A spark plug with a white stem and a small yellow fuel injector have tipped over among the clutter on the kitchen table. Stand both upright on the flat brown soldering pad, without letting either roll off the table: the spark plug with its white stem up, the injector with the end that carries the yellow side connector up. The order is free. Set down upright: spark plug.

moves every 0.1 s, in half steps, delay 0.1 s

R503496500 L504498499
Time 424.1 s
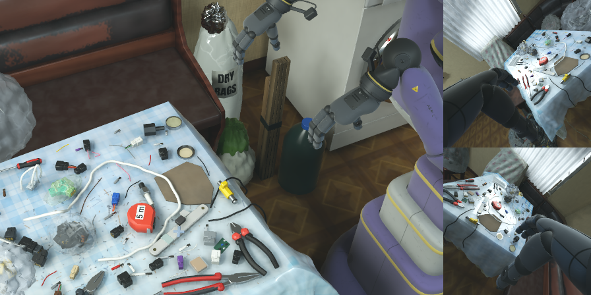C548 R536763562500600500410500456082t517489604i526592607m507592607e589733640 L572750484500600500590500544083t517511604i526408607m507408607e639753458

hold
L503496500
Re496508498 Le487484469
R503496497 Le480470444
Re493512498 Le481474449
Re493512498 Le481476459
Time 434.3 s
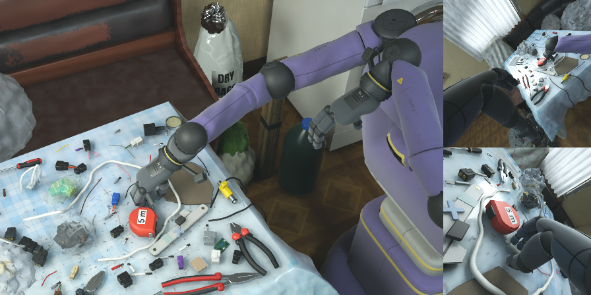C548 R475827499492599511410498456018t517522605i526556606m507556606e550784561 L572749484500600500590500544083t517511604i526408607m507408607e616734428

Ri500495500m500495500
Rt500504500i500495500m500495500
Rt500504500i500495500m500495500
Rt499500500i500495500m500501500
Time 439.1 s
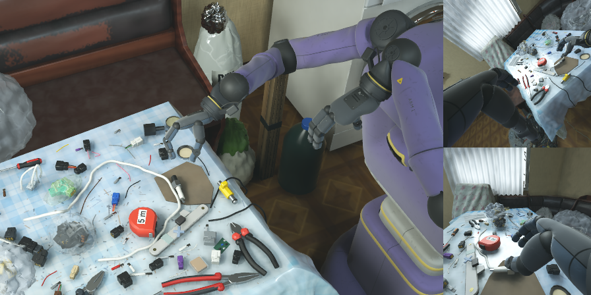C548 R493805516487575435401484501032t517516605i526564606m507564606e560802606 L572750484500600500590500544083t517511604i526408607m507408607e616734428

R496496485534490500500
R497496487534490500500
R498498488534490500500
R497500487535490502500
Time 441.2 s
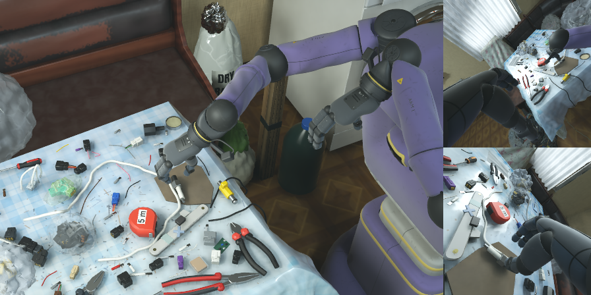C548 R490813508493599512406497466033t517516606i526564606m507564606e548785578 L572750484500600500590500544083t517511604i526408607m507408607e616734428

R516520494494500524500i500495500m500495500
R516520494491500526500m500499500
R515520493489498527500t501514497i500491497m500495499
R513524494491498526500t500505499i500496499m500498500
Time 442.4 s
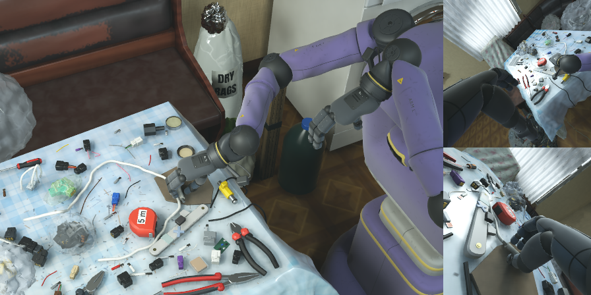C548 R493825505465594502411467468019t516523605i526558606m507558606e553797584 L572749484500600500590500544083t517511604i526408607m507408607e616734428

hold
hold
Rt501504500i500495500m500495500
Rt501505500
hold
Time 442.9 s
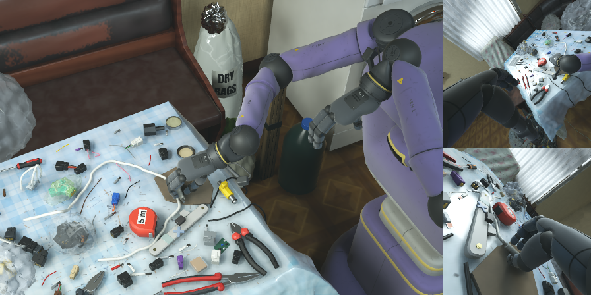C548 R493825505465594502411468468015t516525605i526556606m507556606e553797584 L572750484500600500590500544083t517511604i526408607m507408607e616734428

Rt501504500i500495500m500495500
Rt500503500i500495500m500495500
Rt500498500i500497500m500499500
Rt501505498i500497498m500499499
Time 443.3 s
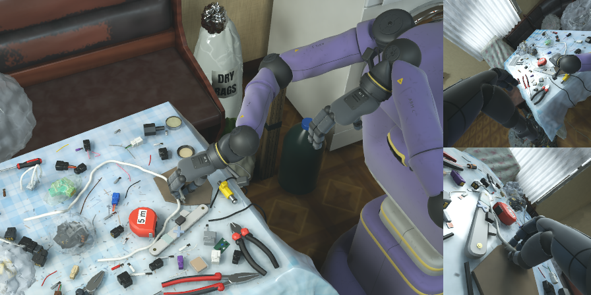C548 R493825505465594502411467468007t516528606i526551607m507551607e553797584 L572750484500600500590500544083t517511604i526408607m507408607e616734428

Rt502512496i500493496m500497498
Rt502517494i500490495m500495498
Rm500495498
Ri500489495
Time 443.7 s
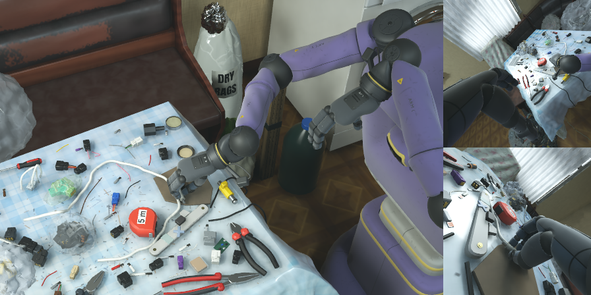C548 R493825505465594502411468468005t517530605i526551606m507551606e553797584 L572750484500600500590500544083t517511604i526408607m507408607e616734428

R504496502m500494498
R508494504502500496500
R511492504504500486500
R514492504506500476500
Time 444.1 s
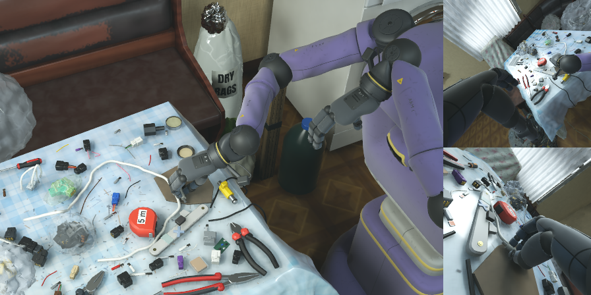C548 R494825505467594504410470467005t516530605i526551606m507551606e553797584 L572750484500600500590500544083t517511604i526408607m507408607e616734428

R514494504510500471500e489476483
R514496504510500471500
R513498503509500477500
R508500501506500485500
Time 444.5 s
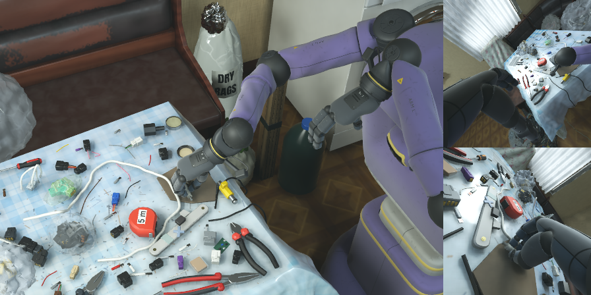C548 R497825506487599510406491466004t516530605i526550606m507550606e551793582 L572750484500600500590500544083t517511604i526408607m507408607e616734428

R506500501504500492500t502512496i500492496m500496498
Rt501507498i500495498m500498499
Rt501501500i500499499m500501500
Rt500499501m500501501
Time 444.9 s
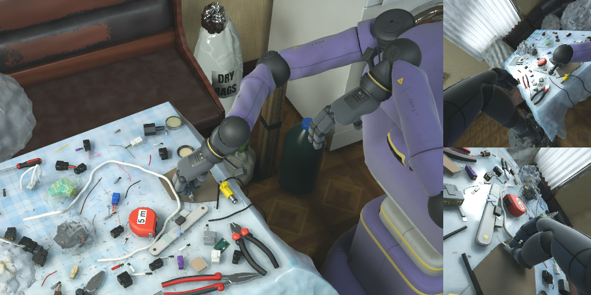C548 R498824506492599513406497466000t517535604i526548605m507548605e550791580 L572750484500600500590500544083t517511604i526408607m507408607e616734428

Ri500499500m500501501
R503498500
hold
Rt500501500i500498500
Rm500500501
R503496500
hold
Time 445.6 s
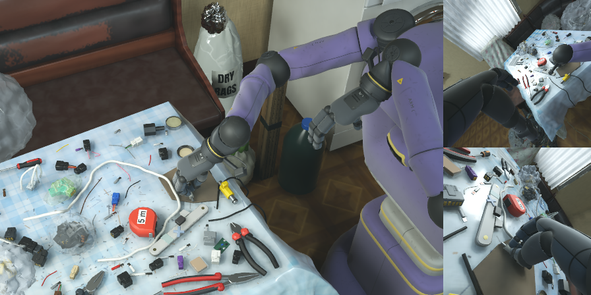C548 R498824506492599513406497466000t517535604i526548605m507548605e550791580 L572750484501600500590500544083t517511604i526408607m507408607e616734428

Rt501501500i500497499m500499500
hold
R501500502
R501502502t500498500i500502500m500503500
R500504500t500491501i500507501m500508501
Rt500488501i500510501m500511501
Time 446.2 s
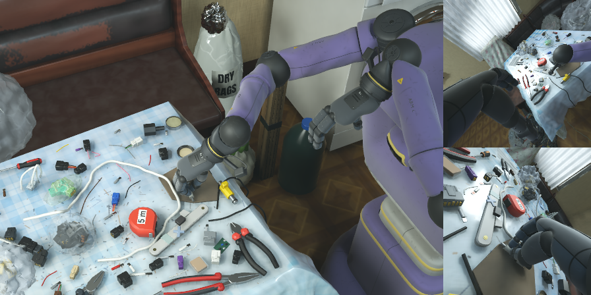C548 R498824506492599513406497466000t517535604i526547605m507547605e550791580 L572749484500600500590500544083t517511604i526408607m507408607e616734428

R501502502t500487502i500509501
Rt500490501
Rt500496500
Rt500499500
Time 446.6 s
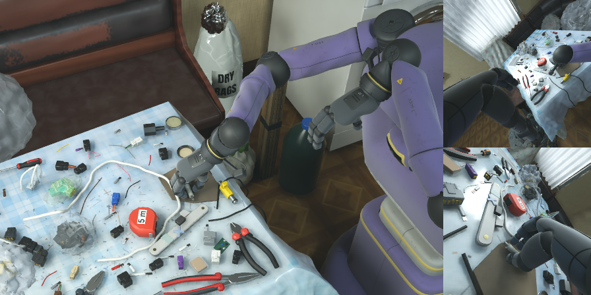C548 R498825506492599513406497466019t517523606i526557607m507557607e550792580 L572750484501600500590499544083t517511604i526408607m507408607e616734428

Rt500501500
R501500502
R501504502
R503504500
R503502500
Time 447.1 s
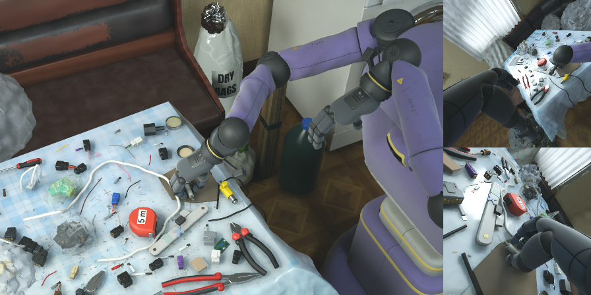C548 R498826506492599513406497466020t517522606i526558607m507558607e550792580 L572750484500600500590500544083t517511604i526408607m507408607e616734428

hold
hold
Rt500505500i500495500m500495500
hold
Rt500506500i500495500m500495500
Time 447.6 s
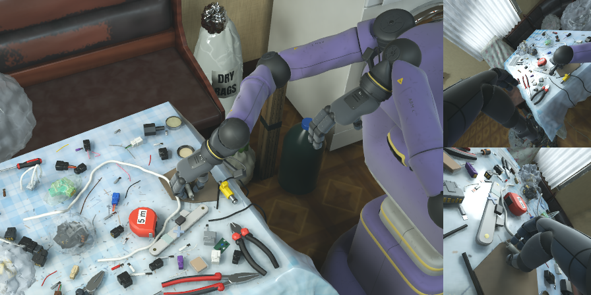C548 R498826506492599512406497466017t517523606i526556607m507556607e550792580 L572750484500600500590500544083t517511604i526408607m507408607e616734428

Rt500505500i500495500m500495500
Rt500505500i500495500m500495500
Rt500500499i500495500m500495500
Rt501506498i500497498m500498499
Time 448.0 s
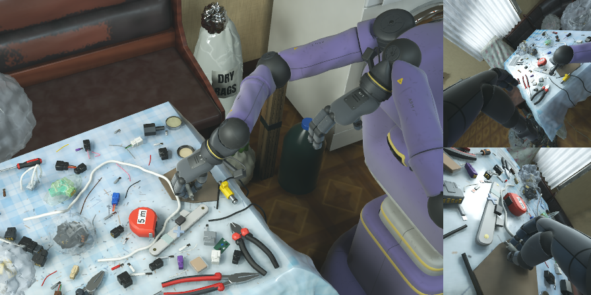C548 R497826506492599512406496466009t517527606i526552607m507552607e550792580 L572750484500600500590500544083t517511604i526408607m507408607e616734428

Rt502515495i500492496m500496498
Rt503524491i500488493m500494497
Ri500487493m500493497
R503500500t502522491i500486493
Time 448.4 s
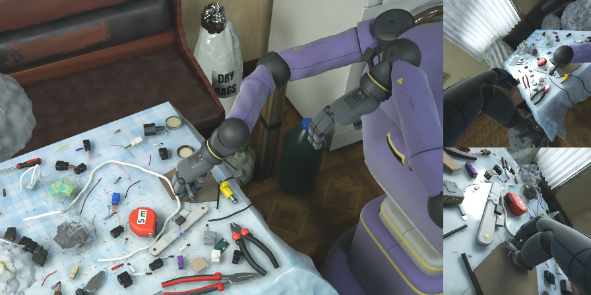C548 R498826506492599512406497466006t517529605i526551606m507551606e550792580 L572750484500600500590500544083t517511604i526408607m507408607e616734428

R503498500m500492497
R503494500
R501488502
R501478502
R501472502
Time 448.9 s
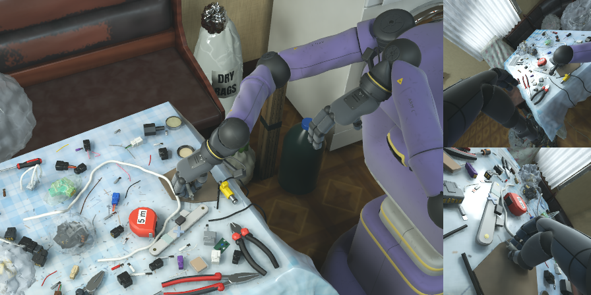C548 R498825506492599513406497466006t517529605i526551606m507551606e550792580 L572750484501600500590500544083t517511604i526408607m507408607e616734428

R503478500
hold
hold
hold
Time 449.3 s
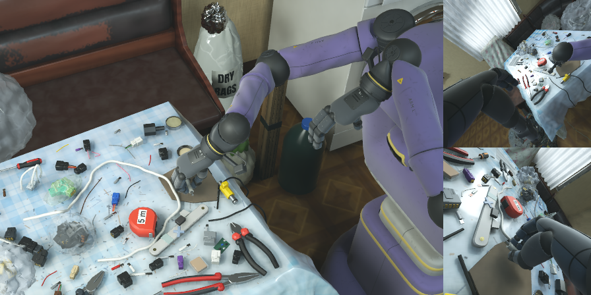C548 R497822506492599513406497466006t517529605i526551606m507551606e550790580 L572750484500600500590500544083t517511604i526408607m507408607e616734428

hold
hold
R500498500
hold
R502496499
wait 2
R503486500494502499500
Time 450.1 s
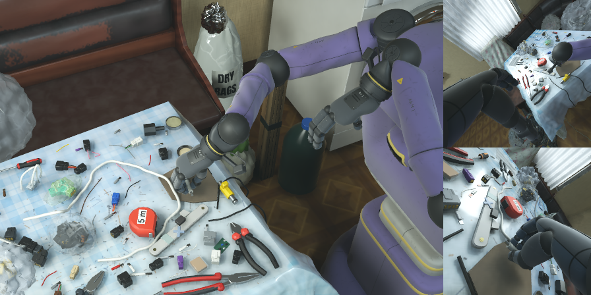C548 R497822506492599513406497466006t517529605i526551606m507551606e550790580 L572750484500600500590500544083t517511604i526408607m507408607e616734428

R503476503487504500500
R505476509479506499500
R506480511473508499500
R503478513467510498500
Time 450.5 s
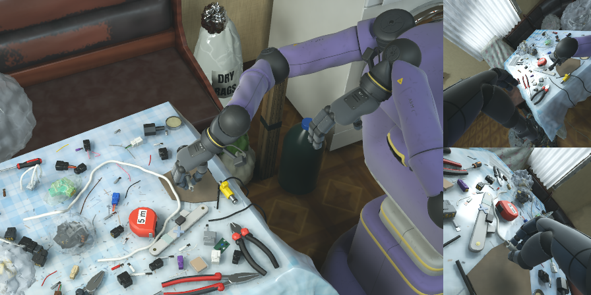C548 R498818507493600501405494470006t517529605i526551606m507551606e550791583 L572750484500600500590500544083t517511604i526408607m507408607e616734428

R503478513466512500500
R504480515466512500500
R504480517466510500500
R503480519466510500500e515514543
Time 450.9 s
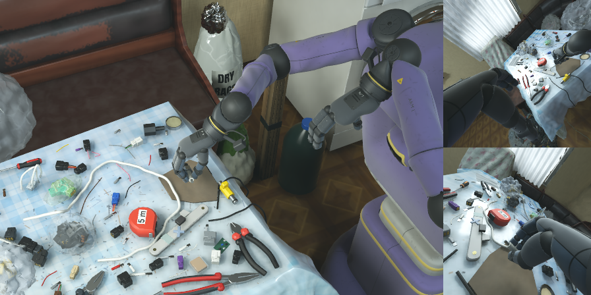C548 R498814509493597477403488480006t517529605i526551606m507551606e552795591 L572750484500600500590500544083t517511604i526408607m507408607e616734428

R504482520466512500500e517514543
R505486522466512500500e520518540
R507488520466512500500e524522538
R504490520464512501500e527522535
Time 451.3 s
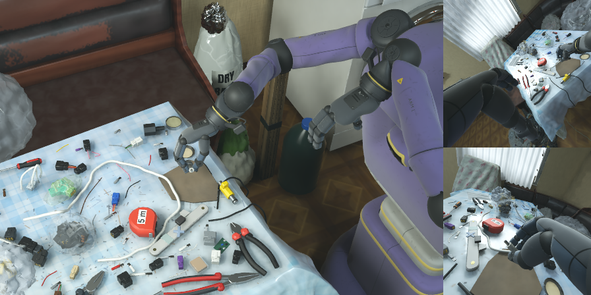C548 R498811513491588453401485492006t517529605i526551606m507551606e556798601 L572750484500600500590500544083t517511604i526408607m507408607e616734428

R504490520464510501500
R505492522466510500500
R504496520467512498500
R506498516466512500500
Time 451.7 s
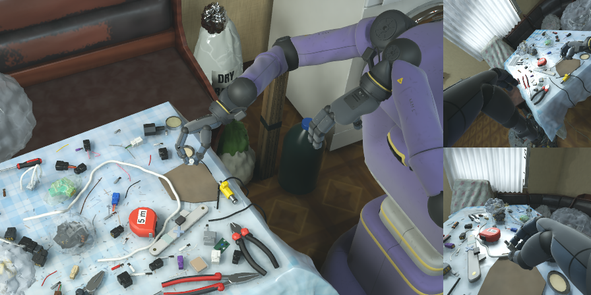C548 R498809518486573433401485505006t517529605i526551606m507551606e562803609 L572750484500600500590500544083t517511604i526408607m507408607e616734428

R506500516466512500500
R507500518466512500500
R506500516464510501500
R504502515464510501500
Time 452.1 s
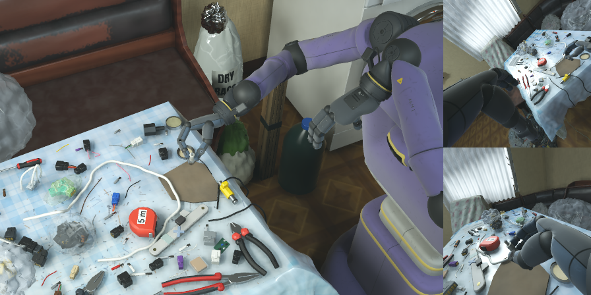C548 R499809521480553418402489517006t517529605i526551606m507551606e570809613 L572750484501600500590500544083t517511604i526408607m507408607e616734428

R504504515466512500500
R506506513466512500500
R505508512467512501500
R503508510472510500500e538538476
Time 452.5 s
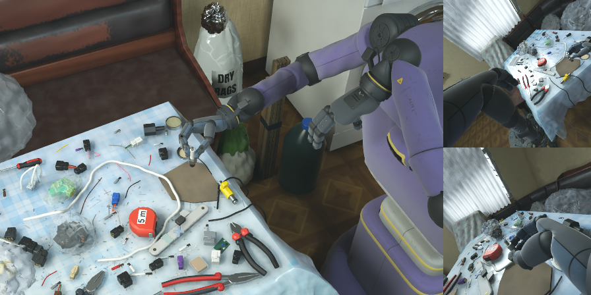C548 R499811524473531409404495527006t517529605i526551606m507551606e580819613 L572750484501600500590500544083t517511604i526408607m507408607e616734428

R502508506476508499500e529528478
R504510505484506500500e522522482
R504512505493504501500e515516487
R503506503e506508492
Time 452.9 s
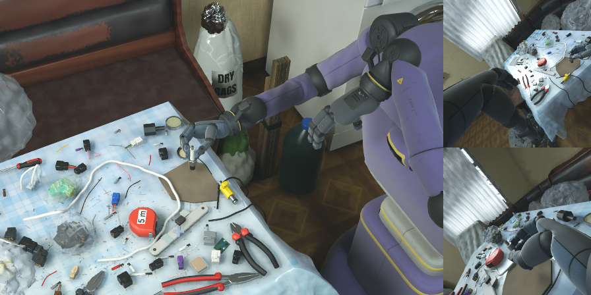C548 R499813525468517407405500532006t517529605i526551606m507551606e587826609 L572750484501600500590500544083t517511604i526408607m507408607e616734428

Re501502494
hold
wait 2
R502500499
R502506499
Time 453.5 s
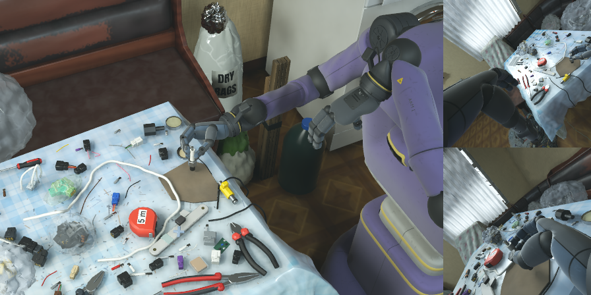C548 R499814526468516407406500533006t517529605i526551606m507551606e588827608 L572750484500600500590500544083t517511604i526408607m507408607e616734428

R503508497
R502508499
R502508499
R503508500
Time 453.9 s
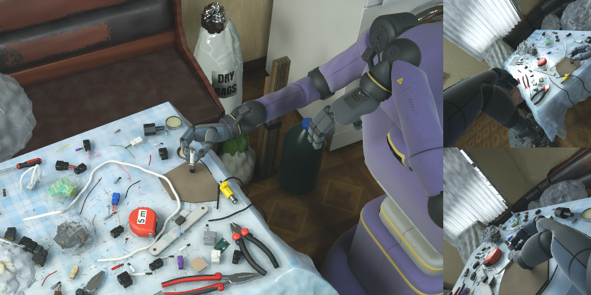C548 R499816525468516407406500533006t517529605i526551606m507551606e589827607 L572750484500600500590500544083t517511604i526408607m507408607e616734428

hold
R502496499
hold
hold
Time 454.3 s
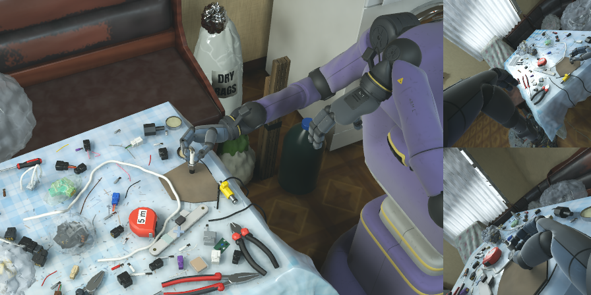C548 R499816525468516407406500533006t517529605i526551606m507551606e589828607 L572750484500600500590500544083t517511604i526408607m507408607e616734428

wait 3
Rt501511497i500492497m500496499
Rt501500500i500499500m500499500
Rt500498500i500502500m500502500
Rt500496500i500504500m500504500
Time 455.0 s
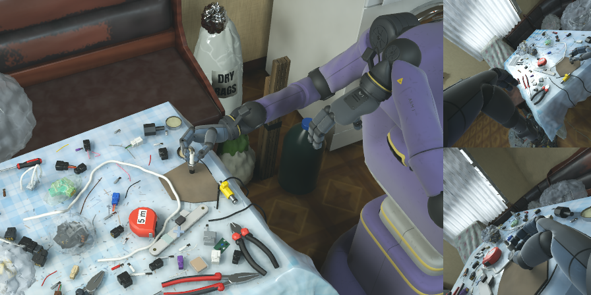C548 R499816525468516407406500533007t517528606i526551607m507551607e589828607 L572750484500600500590500544083t517511604i526408607m507408607e616734428

R503496500t500490499i500511499m500511499
Rt500485499i500515499m500515499
R503496500t500489500i500511500m500511500
hold
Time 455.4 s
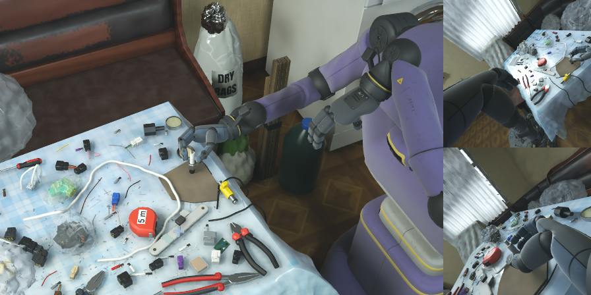C548 R499816525468516407406500533025t517520605i526561606m507561606e589828607 L572750484500600500590500544083t517511604i526408607m507408607e616734428

hold
hold
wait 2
R505496506
R510492515
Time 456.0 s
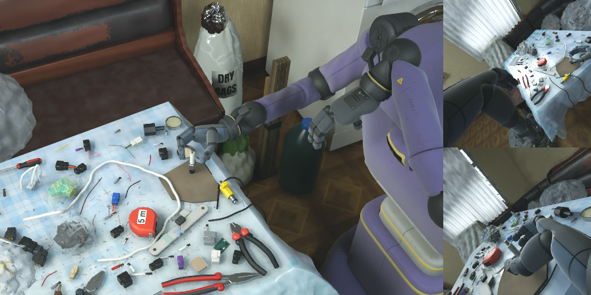C548 R499816525468516407406500533037t517513605i526567607m507567607e589828607 L572750484500600500590500544083t517511604i526408607m507408607e616734428

R516490531
R516488547
R518474553501498502500
R518452550506494501500
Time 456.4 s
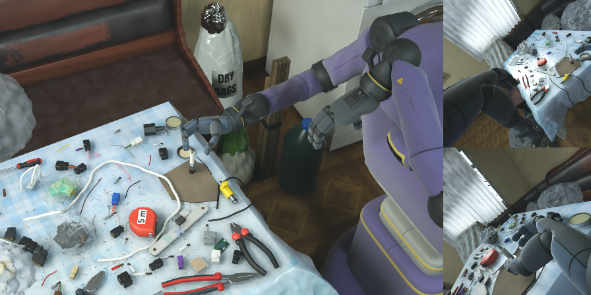C548 R502815533468517407406500533037t517513605i526567607m507567607e592826614 L572750484500600500590500544083t517511604i526408607m507408607e616734428

R519444526514490501500
R518454493524486504500
R517470473529484504500
R517482470529482504500e445438522
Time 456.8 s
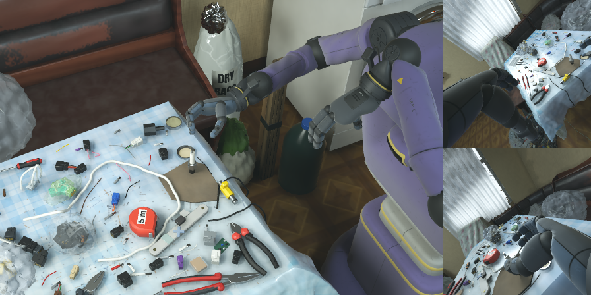C548 R506805536475528407403494524037t517513605i526567607m507567607e587815626 L572750484500600500590500544083t517511604i526408607m507408607e616734428

R518488472529480504500e450440515
R517488473531482503500e454446507
R514490473532482504500
R514492473531482506500
